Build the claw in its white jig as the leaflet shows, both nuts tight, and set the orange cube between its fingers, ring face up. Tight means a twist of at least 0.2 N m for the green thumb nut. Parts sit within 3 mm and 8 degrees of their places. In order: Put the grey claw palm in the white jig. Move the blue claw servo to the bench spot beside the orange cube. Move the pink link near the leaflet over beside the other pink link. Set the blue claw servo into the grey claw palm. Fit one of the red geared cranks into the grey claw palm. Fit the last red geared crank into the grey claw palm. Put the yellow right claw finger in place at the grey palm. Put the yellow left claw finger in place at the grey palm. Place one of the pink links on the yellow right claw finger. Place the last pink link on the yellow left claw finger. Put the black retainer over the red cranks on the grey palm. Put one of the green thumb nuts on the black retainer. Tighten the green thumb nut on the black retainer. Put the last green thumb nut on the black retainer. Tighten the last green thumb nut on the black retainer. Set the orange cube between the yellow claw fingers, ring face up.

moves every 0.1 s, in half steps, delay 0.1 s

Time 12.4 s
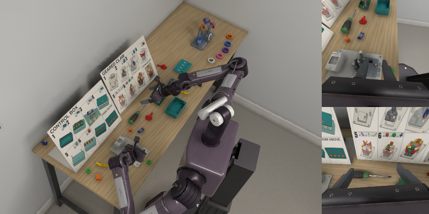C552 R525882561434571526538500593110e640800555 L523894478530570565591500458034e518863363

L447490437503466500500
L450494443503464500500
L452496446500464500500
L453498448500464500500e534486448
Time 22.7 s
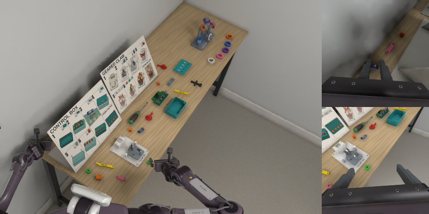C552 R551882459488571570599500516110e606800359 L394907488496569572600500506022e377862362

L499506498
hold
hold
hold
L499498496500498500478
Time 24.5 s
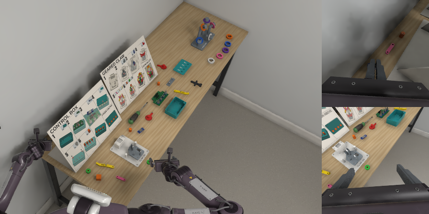C552 R551882459488571570599500516110e606800359 L394905487495569572600500506003e377861361

L500498497
hold
hold
L500496479500504500500
L500494456500508500500
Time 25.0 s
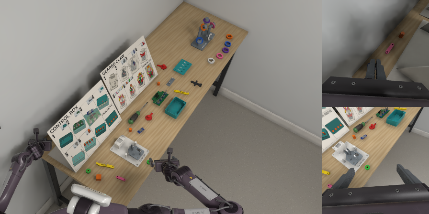C552 R551882459488571570599500516110e606800359 L395905487495569572600500506003e376861361

L501494436502512499500
L506492427502514499500e471500441
L519492416500518500500e470496434
L534492409500520500500
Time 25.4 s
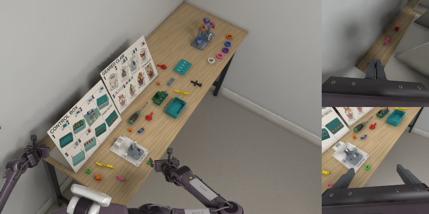C552 R551882459488571570599500516110e606800359 L395903475501569573600500498003e370861349

L552492409502522499500
L567492415502522499500
L579492426500520500500
L588494434500520500500
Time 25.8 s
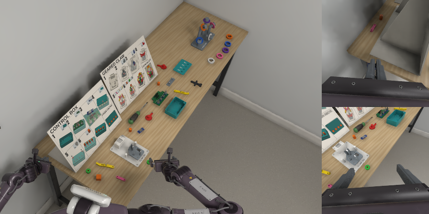C552 R551882459488571570599500516110e606800359 L406901455513568572598500482003e363857335

L593496440499520498500
L595496442500520500500
L596496443500518500500e516518491
L597494445500518500500e522524495
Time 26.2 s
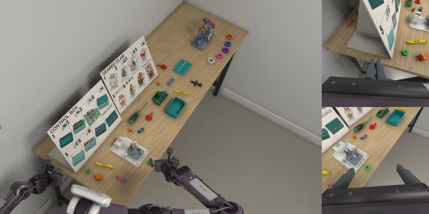C552 R551882459488571570599500516110e606800359 L426901441523568569595500468003e363857330

L599494451500520500500e525528505
L602496459500520500500e532532513
L605498469499516498500
L607498481500512497500
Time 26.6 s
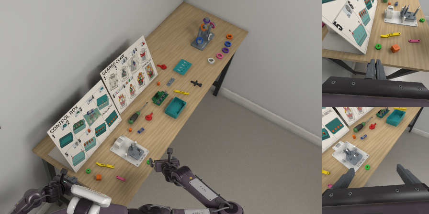C552 R551882459488571570599500516110e606800359 L451900430534569564588500453003e371865332

L607498491502510499500
L605500498500508500500
L596504503500508500500
L585508505500508500500e553526542
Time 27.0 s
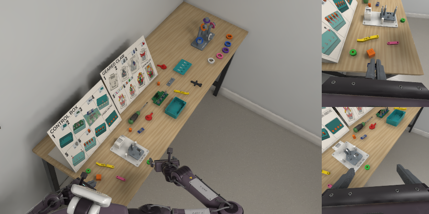C552 R551882459488571570599500516110e606800359 L472900428538569562585500448003e381872339

L566516504500506500500e544518534
L551524502502504499500e530510527
L528526500
L509524498
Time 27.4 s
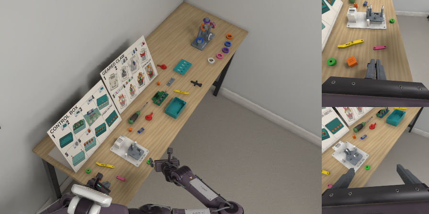C552 R551882459488571570599500516110e606800359 L488903429541569560583500444003e390876347

L499514498
hold
hold
L500498497
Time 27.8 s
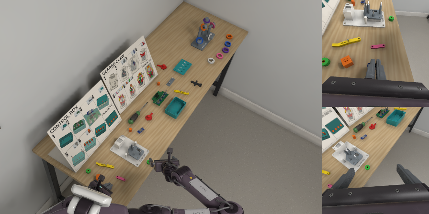C552 R551882459488571570599500516110e606800359 L489907429541568560583500444003e390876347

hold
L499500498
L499504498500500503500
L499506498
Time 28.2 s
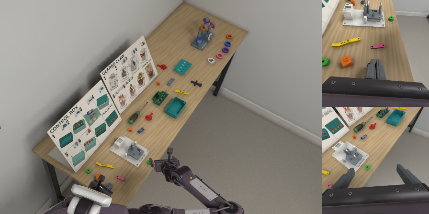C552 R551882459488571570599500516110e606800359 L489907429541568560583500444003e390876347

L500504497500500500500
L499504496
L497504497
hold
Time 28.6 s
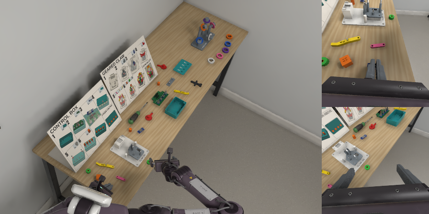C552 R551882459488571570599500516110e606800359 L489909429541569560583500444003e390876348

L499502498
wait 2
L499500498500500500538
L499498498
hold
L497496497
L492484494
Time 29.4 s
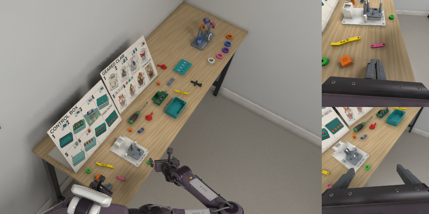C552 R551882459488571570599500516110e606800359 L489909430541569560583500444005e390876348

L484474490
L465472490502498499500
L445478491502494499500
L426486489503492497500e453478459
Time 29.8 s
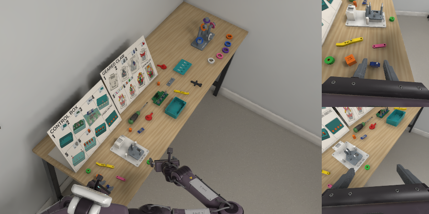C552 R551882459488571570599500516110e606800359 L485904428541568561583500444041e387875346

L412492488506492498500e440468451
L400496490506492498500e435458450
L394500495505490496500
L395502502505488496500
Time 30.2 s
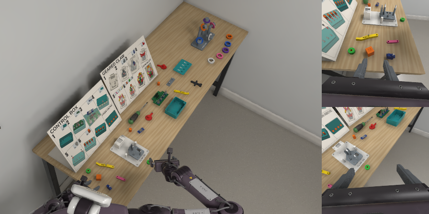C552 R551882459488571570599500516110e606800359 L464902427538565566587500450041e370865333

L396504509506490498500
L395504518506492498500
L394504526506492498500
L399504532506494498500
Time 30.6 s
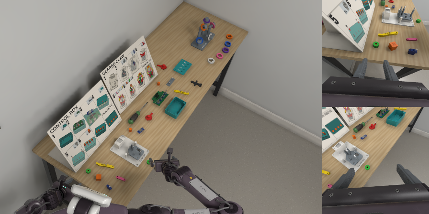C552 R551882459488571570599500516110e606800359 L443903429534562570590500456041e361855327

L402506538506494498500
L403506543506494498500
L402504545506494498500
L402504545506494498500
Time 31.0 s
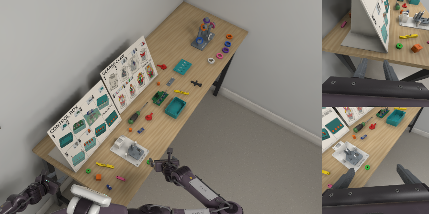C552 R551882459488571570599500516110e606800359 L422905438532558574592500460041e356846325

L405506546507494499500
L412506553507494499500
L419504565507494496500
L439506577506494498500
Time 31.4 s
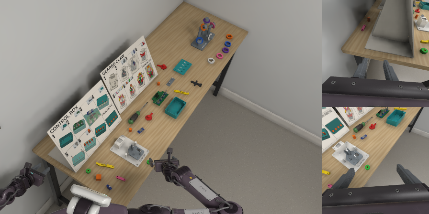C552 R551882459488571570599500516110e606800359 L399906452530554579594500465041e355845329

L467508588504496499500
L500508597
L524508594503500500500
L535506588
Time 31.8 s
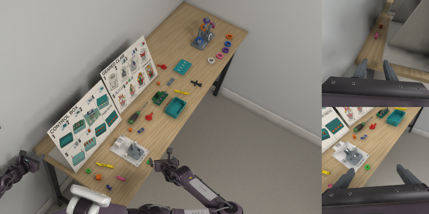C552 R551882459488571570599500516110e606800359 L393908469529551581594500467041e361853341

L534506578
L530506564
L526506549500498500500
L518504537
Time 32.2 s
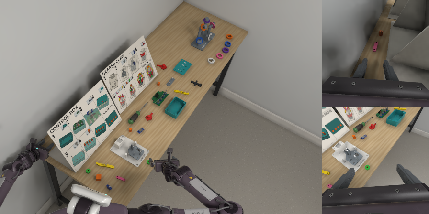C552 R551882459488571570599500516110e606800359 L401910487529550581594500466041e370857357

L513502528
L507500512
L501498502
hold
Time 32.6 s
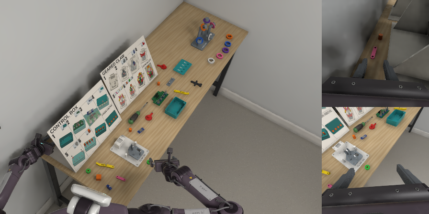C552 R551882459488571570599500516110e606800359 L404911494528550582594500467041e375858364

hold
L504500507
L508502519
L509504526
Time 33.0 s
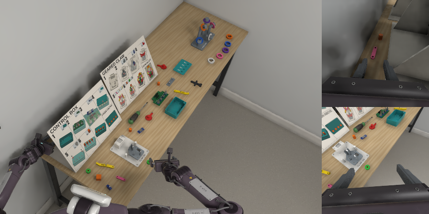C552 R551882459488571570599500516110e606800359 L404911495528550582594500467041e375858364

L510504528
L509508524
L507508518
L503510510
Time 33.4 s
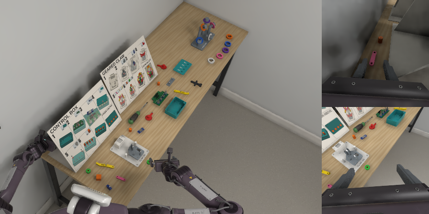C552 R551882459488571570599500516110e606800359 L407913501528550582594500467041e380857371

L501508504
L500506500
hold
hold
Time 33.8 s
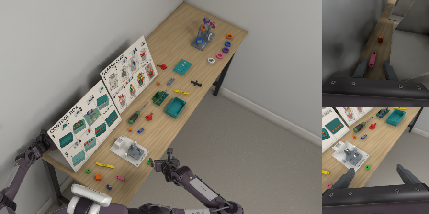C552 R551882459488571570599500516110e606800359 L407915503528550582594500467041e383857373

hold
L497498497502500499460
hold
L499498496500500500500
L500498497
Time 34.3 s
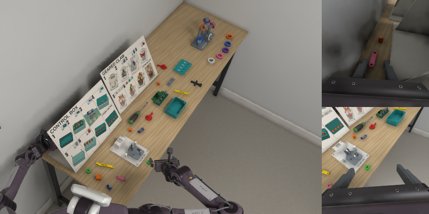C552 R551882459488571570599500516110e606800358 L407915503529550582594500467034e383857373

hold
hold
hold
hold
L497494497
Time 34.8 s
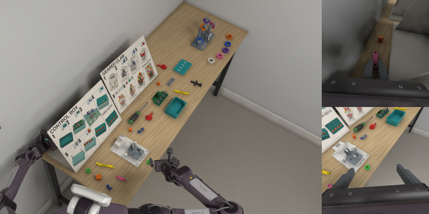C552 R551882459488571570599500516110e606800359 L407915503529550582594500467012e383857373

L498490494
L494488490
L490486482
L493488482
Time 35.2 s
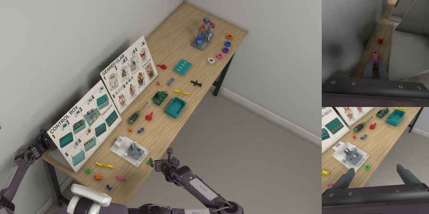C552 R551882459488571570599500516110e606800359 L407913502528550582594500467012e381857372

L497494490
hold
hold
L493496485
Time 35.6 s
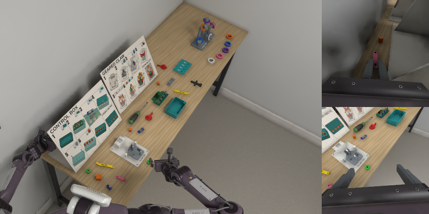C552 R551882459488571570599500516110e606800359 L406912500528550582594500467012e379857370

L486492468
L479490453e475506458
L475488445
L470490434
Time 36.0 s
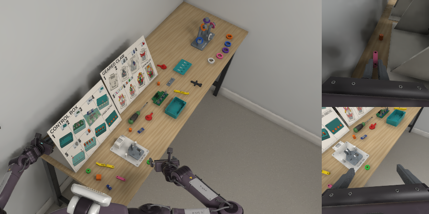C552 R551882459488571570599500516110e606800359 L403911493528550582594500467012e375858364

L466488422
L464488410
L466490403
L475492398
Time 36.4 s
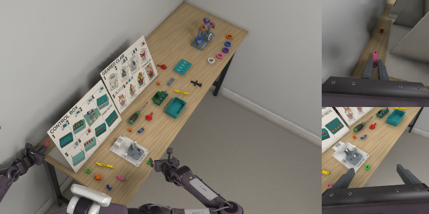C552 R551882459488571570599500516110e606800359 L395908475528550582594500467012e365856348

L486492397
L505494397502492499500
L523498400502484499500
L540502404502478499500
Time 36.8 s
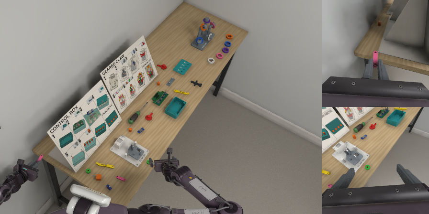C552 R551882459488571570599500516110e606800359 L394907450524550583596500473012e355844325

L549504409500476500500
L556506414501474502500
L560506419503474500500
L558506420502476499500
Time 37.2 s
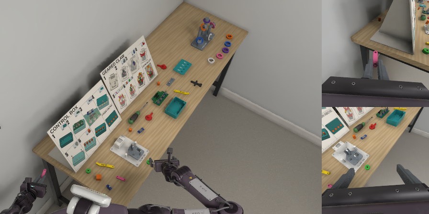C552 R551882459488571570599500516110e606800359 L406908431508549587600500491012e356844315

L555506422502478499500
L548506433502480499500e549556459
L541504443500482500500
L534504453501486502500
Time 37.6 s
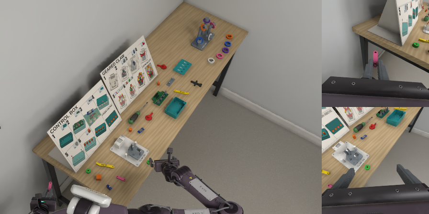C552 R551882459488571570599500516110e606800359 L416909417497549587600499505012e363851309

L527502464501488502500
L513502478
hold
L499500498
